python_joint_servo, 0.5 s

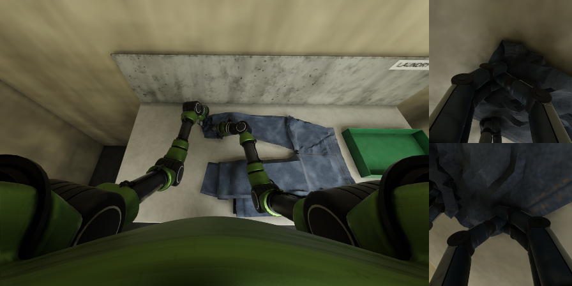R joints -10 7 85 59 -59 108, 569 -9 15, 19 38 -91, -39 -82 -42, 0, tips 0 0 142, 12 0 145, -12 1 144. L joints -11 22 73 20 -60 148, 649 72 19, 0 0 -100, 78 -63 0, 0, tips 0 0 144, 12 0 146, -12 -1 146. Torso joints 660. Base. Head 0 63. Camera 96 0 826, 45 0 -89, 0 -100 0
right.servo_j([-0.166, 0.114, 1.492, 1.033, -1.031, 1.892])
right.gripper.move(0.000)
right.move_thumb(0.000, 0.000, 0.142)
right.move_index(0.012, 0.000, 0.145)
right.move_middle(-0.012, 0.001, 0.144)
left.servo_j([-0.201, 0.390, 1.270, 0.351, -1.043, 2.583])
left.gripper.move(0.000)
left.move_thumb(0.000, 0.000, 0.144)
left.move_index(0.012, 0.000, 0.146)
left.move_middle(-0.012, -0.001, 0.146)
torso.move(0.660)
base.move(0.000, 0.000, 0.000)
head.move(0.001, 1.100)

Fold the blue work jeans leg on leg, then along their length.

right.servo_j([-0.170, 0.114, 1.482, 1.034, -1.026, 1.887])
right.move_thumb(0.000, 0.017, 0.131)
right.move_index(0.012, -0.015, 0.136)
right.move_middle(-0.012, -0.013, 0.137)
left.servo_j([-0.190, 0.423, 1.214, 0.363, -1.024, 2.563])
left.move_thumb(0.000, -0.022, 0.130)
left.move_index(0.012, 0.019, 0.135)
left.move_middle(-0.012, 0.017, 0.135)
